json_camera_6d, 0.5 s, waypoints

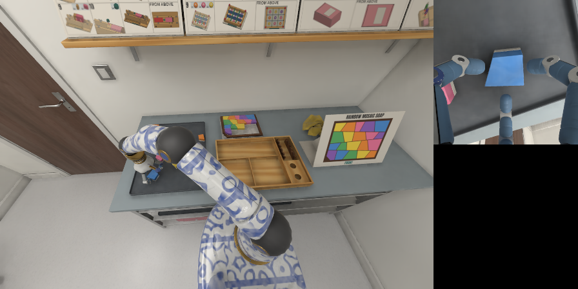R -350 157 778, 0 61 79, -83 44 -34, 59, tips 0 -37 139, 33 19 139, -32 19 139. Base. Camera 744, 0 -61 -79
{"arm": {"position": [-0.350, 0.157, 0.778], "rotation": [0.556, 0.660, -0.506, -0.831, 0.439, -0.340], "gripper": 0.059, "thumb": [0.000, -0.037, 0.139], "index": [0.033, 0.019, 0.139], "middle": [-0.032, 0.019, 0.139]}, "base": [0.000, 0.000, 0.000]}

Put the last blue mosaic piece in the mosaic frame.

{"arm": {"position": [-0.350, 0.160, 0.783], "rotation": [0.556, 0.660, -0.505, -0.831, 0.439, -0.341], "gripper": 0.053, "thumb": [0.000, -0.032, 0.135], "index": [0.028, 0.016, 0.134], "middle": [-0.028, 0.017, 0.134]}, "base": [0.000, 0.000, 0.000]}
